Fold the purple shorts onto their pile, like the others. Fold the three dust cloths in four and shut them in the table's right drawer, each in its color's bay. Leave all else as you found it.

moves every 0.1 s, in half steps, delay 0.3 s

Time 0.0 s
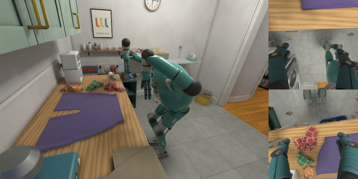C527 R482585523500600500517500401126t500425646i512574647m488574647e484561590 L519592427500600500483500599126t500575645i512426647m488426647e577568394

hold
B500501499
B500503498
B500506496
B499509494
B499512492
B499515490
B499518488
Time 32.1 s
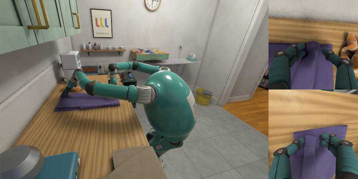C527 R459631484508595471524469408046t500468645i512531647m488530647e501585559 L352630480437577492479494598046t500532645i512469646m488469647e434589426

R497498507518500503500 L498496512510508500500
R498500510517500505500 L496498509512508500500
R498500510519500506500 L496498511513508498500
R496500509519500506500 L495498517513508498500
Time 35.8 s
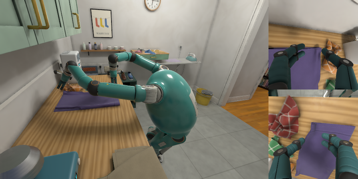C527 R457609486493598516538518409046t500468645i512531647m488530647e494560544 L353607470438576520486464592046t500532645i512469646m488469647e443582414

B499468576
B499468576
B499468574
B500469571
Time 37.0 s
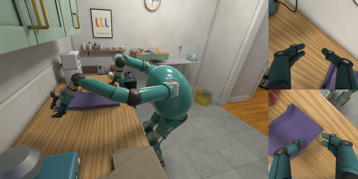C527 R469609456485598509583518447046t500468645i512531647m488530647e467560524 L392607385437576481437464569046t500532645i512469646m488469647e499582388

hold
hold
hold
R499500506500496500500 L510500510502496498500
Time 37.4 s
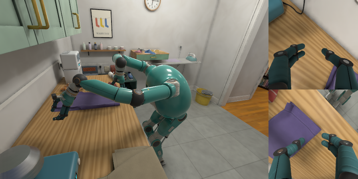C527 R470609455486599509584517449046t500468645i512531647m488530647e466560522 L395607382438576480435464567046t500532645i512469646m488469647e503582388

R498500512500494498500 L519500520505492497500
R495500515500492498500 L526500523505490495500
R495500517498490498500 L529498528505490493500
R494500519498488498500 L532498533508488491500
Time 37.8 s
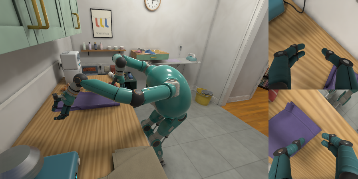C527 R469609456486599509586517451046t500468645i512531647m488530647e465561524 L397607384439577479433464564046t500532645i512469646m488469647e504582387

R494502519500488498500 L536500537508486491500
R494502521500488498500 L539500540508486489500
R494502523501486496500 L543500543510484490500
R491502527499484496500 L544498545512482490500
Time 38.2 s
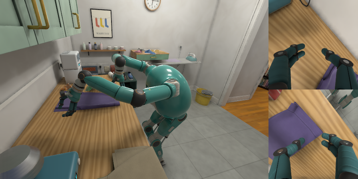C527 R468609459487599507589515457046t500468645i512531647m488530647e463561528 L403607390445580478426465557046t500532645i512469646m488469647e505581386

R491504527499482496500 L548498548512482488500
R491504527501482496500 L550498550510482488500
R490506529501482496500 L551498554510480488500
R490506529499482496500 L550498558513478486500
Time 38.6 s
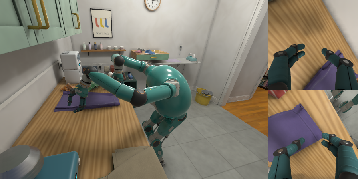C527 R467610465488599505594513468046t500468645i512531647m488530647e461563533 L413607399453586478417466545046t500532645i512469646m488469647e506580385

R489506528499480496500 L552498559513478486500
R489506528501480496500e494506533 L557502562513480486500e495486507
R490508529501480496500e496506534 L563504567515478487500e505468505
R491508527499480496500e496510534 L565508567515478487500e505454505
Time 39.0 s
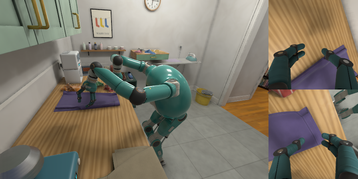C527 R465611471491600503598510481046t500468645i512531647m488530647e459566541 L425606412465591479408471528046t500532645i512469646m488469647e505579386

R489508526499480496500 L563512567513478484500e505466507
R487510528499480496500 L560514568513478484500e500474510
R484510530501480496500 L558516568513478486500e498482510
R483510527501482496500 L556518561513478486500e499490506
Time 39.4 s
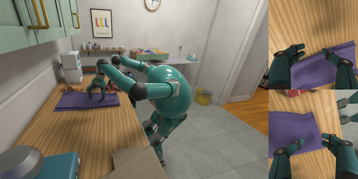C527 R462613478494600501600506499046t500468645i512531647m488530647e457568550 L441608428479596484402480508046t500532645i512469646m488469647e506571388

R481514525501482496500 L553522555513480486500
R482512521499482496500 L544520549512482488500
R484516517499484496500 L537522542512482488500
R490518512499486496500 L528522534512482488500
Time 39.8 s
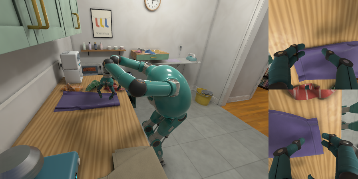C527 R459615483496600501599503512046t500468645i512531647m488530647e457570555 L452612441489599490401488492046t500532645i512469646m488469647e505569389

R492520509500488498500 L523524529510484490500
R493524505500492500500 L518528522507490493500
R495528503 L515534517
R497530504 L512542514
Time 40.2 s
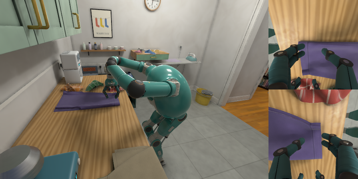C527 R456619487500600500597500524046t500468645i512531647m488530647e456574560 L460616449498600498403498478046t500532645i512469646m488469647e503571390

R497530504 L508544512
R498530502 L505542507500500500500
R500524500 L503534505
R502514500 L502520502
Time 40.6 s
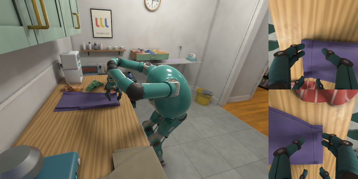C527 R455625488500600500597500526046t500468645i512531647m488530647e456577561 L463625453500600500403500475046t500532645i512469646m488469647e502575390

L502506502
R500500500
L500500500
R500502500
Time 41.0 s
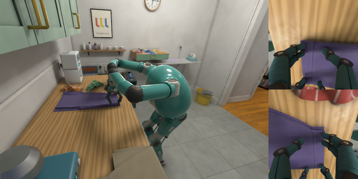C527 R455629488500600500597501526046t500468645i512531647m488530647e456580562 L464631454500600500403500475046t500532645i512469646m488469647e502578390

R498514498 L498508498
R496524497500500498500 L496514497500498500500
R496518497
hold
hold
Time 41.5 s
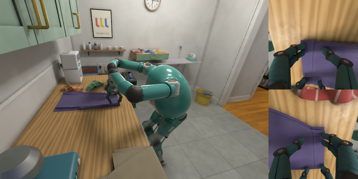C527 R455630488499600500597501526046t500468645i512531647m488530647e455581562 L464631454500600500403500475046t500532645i512469646m488469647e502579390

R500500500
hold
R500504500 L500504500
R500506500 L500506500
R500508500 L500508500
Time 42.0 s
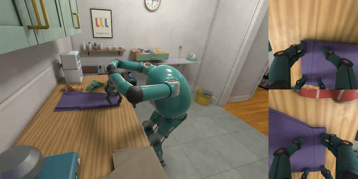C527 R454632487500600500597500526046t500468645i512531647m488530647e455582561 L463632454500600500403500474046t500532645i512469646m488469647e502579390

R500508500 L500508500
R500508500 L500508500
R500508500 L500508500
R500508500i500499500 L500508500
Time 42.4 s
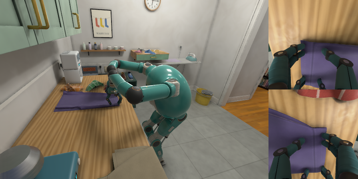C527 R454634487500600500597500526046t500468645i512531647m488530647e455583562 L463634454500600500403500474046t500532645i512469646m488469647e502580390

L500508500
hold
hold
L500506500500500500500t500500501
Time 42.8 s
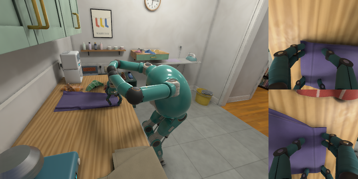C527 R455634487500600500597500526045t500468645i512531646m488530647e455583562 L463635454500600500403500474045t500532645i512470646m488469647e501581390

Li500499501
Rm500501500
Rt500501500 Lm500501500
Rt500504500i500496500m500496500 Lt500495500i500504500m500504500
R500508500t500505500i500495500 Li500505500m500505500
Rt500505500m500496500 Lt500494500i500505500m500505500
Rt500505500i500496500m500496500 Lt500494500i500505500m500505500
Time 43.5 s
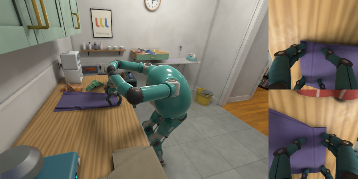C527 R455634487501600500597499526045t500468645i512530646m488530646e455583562 L463635454499600500403499474045t500531646i512470647m488469647e501581390

Rt500505500i500496500m500496500 L500508498t500494500i500505500m500505500
Rt500505500i500496500m500496500 Lt500494500i500505500m500505500
Rt500505500i500496500m500496500 Lt500499500i500506500m500505500
Rt500506500i500496501m500496501 Li500506500m500506500
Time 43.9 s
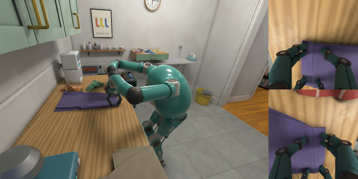C527 R455635487501600500597499526037t500473646i512527646m488527646e455584562 L463635454499600500403499474036t500528646i512475647m488474647e501581390

Rt500506500i500496501m500496501 Li500506500m500506500
Rt500506499i500496500m500495500 Lt500499499i500506499m500506499
R498508502t500507500i500494500m500494500 Li500507499m500506499
Rt500506500m500494500 Lm500506500
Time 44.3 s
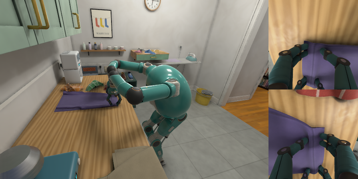C527 R455634487501600500597500526031t500477646i512525646m488524646e455583562 L463635454499600500403499474031t500527646i512480647m488478647e502581390

Rt500506500i500495500m500494500 L498506500t500499500i500506500m500505500
Rt500507499i500494499m500494499 Li500505500m500505500
Rt500507499i500494500m500493499 L498508498i500506500m500506500
Rt500507499 Lt500499500i500506500m500506500
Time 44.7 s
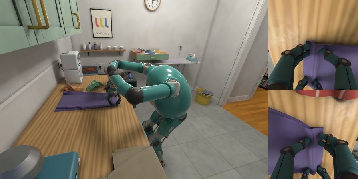C527 R455634487501600500597499526021t500483646i512521647m488521647e455583562 L463635454499600500403499474026t500528645i512485647m488484647e502581390

Rt500507499i500495500m500494500 Li500507499m500507499
Rt500502499i500499500m500494500 Li500507499m500507499
Lt500499500i500507499m500507499
R496508501t500503499i500498499m500498499 Li500507499m500507499
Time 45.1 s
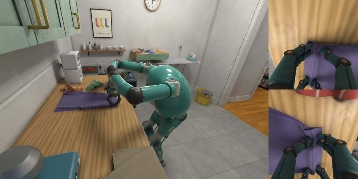C527 R455634487501600500597500526012t500488646i512518647m488516647e455583562 L463635454499600500403499474023t500528646i512489647m488487648e502581390

Rt500507498i500495499m500496498 Li500507499m500507499
Rt500510496i500493498m500494497 Lt500499500i500503499m500507499
Rt500510496i500493498m500493498 Lt500495499i500504498m500504498
Rm500494498 Lt500491498i500507497m500506497
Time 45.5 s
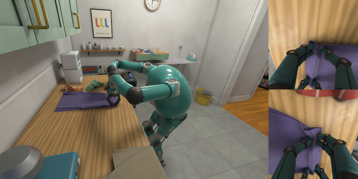C527 R455634487501600499597500526010t500489646i512517647m488515647e455583562 L464635454499600500403500474019t500529646i512494648m488492648e502581390

L498508498t500490497i500508496m500507496
Rt500505498
Rt500509495i500492497m500492497 Lt500487497i500509496m500509496
Rt500517490i500485494m500485494 Lt500479493i500515493m500515493
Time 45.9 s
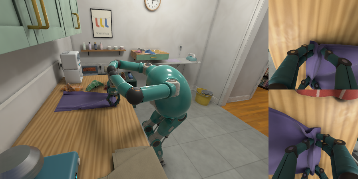C527 R455634487500600499597500526002t500494644i512515646m488512646e455583562 L463635454499600500403499474017t500528646i512496647m488494647e502581390

Rt500523485i500480491m500480491 Lt500472489i500519489m500519490
Ri500482492 Li500519489m500518490
Lt500475489
hold
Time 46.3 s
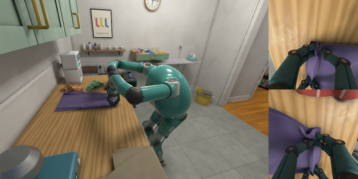C527 R454635487500600499597500526000t500496644i512513645m488511646e455584562 L463635454499600500403499474006t500523644i512500645m488499645e502581390

Lm500516491
R500504502
hold
R500502502 L499502496
R498492500501500504500 L499494496498500502500
R496482499500500508500 L500482498497500506500
R496470501498500510500 L500470498496498509500
R494462501496500511500t500522486 L500460498498498510500
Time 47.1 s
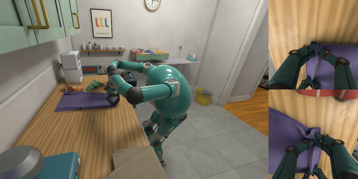C527 R454634487500600500597500526000t500496643i512511645m488510645e455583562 L463635454499600500403499474004t500522644i512501645m488501644e501581390

R494458501496500511500 L500454500498500512500
R494454499497500514500 L500452498495500513500
R492450499497500516500 L498450498495500513500
R492448499497502516500 L496448499495500513500
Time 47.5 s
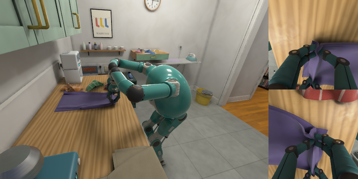C527 R453627487492600498596508526000t500496643i512510644m488510645e456580562 L463628454492600498404492474003t500522644i512501645m488502644e502577390

R492452500497502514500 L496450499495498513500
R492454500497500514500 L494452497495498513500
R494458501497500514500 L494454497497500514500
R494464501498500512500 L496460497498500512500
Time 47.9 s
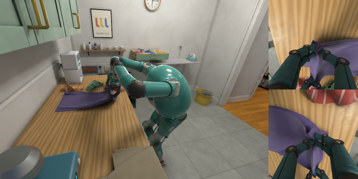C527 R451616486481598495595520525000t500496643i512510644m488510645e457574562 L462616454482598495405481475003t500522644i512502644m488502644e504571390

R494470501499500508500e507476503 L496470497497500507500
R496478501499500506500e506482503 L496478497497500506500t500475489i500518490
R498490502499500504500 L498488498
hold
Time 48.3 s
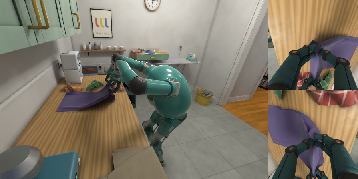C527 R450607486472596493592529525000t500496643i512510644m488510645e458569562 L461607454473596493407472475003t500522644i512502644m488502644e505566390

Lm500516491
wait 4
B499500500
B489500500
B474500499
B460500499
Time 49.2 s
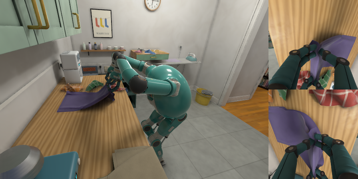C527 R449605486470595492592531524000t500496643i512510644m488510645e459567563 L460605454471595492408470475002t500521644i512502645m488502644e506564391

B452500499
B451500500
B460500500
B475500500
